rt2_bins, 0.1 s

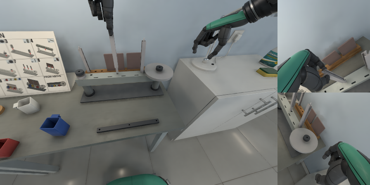R 553 -325 254, 0 0 -100, 83 55 0, 29, tips 15 16 124, 15 77 126, 6 44 74, -10 40 66, -21 39 60. L 616 32 312, 0 0 -100, -100 -3 0, 3, tips 16 -33 123, 16 -58 125, 7 -45 63, -10 -43 56, -22 -42 51. Base. Head -8 30. Camera 219 -13 408, 67 -12 -73, -13 -99 4

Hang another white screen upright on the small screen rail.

0 128 128 128 128 128 128 178 128 128 128 128 128 128 128 128 128 128 128 128 128 128 128 128 128 127 129 126 129 255 128 128 128 128 128 128 128 128 128 128 128 128 128 128 128 128 128 128 128 128
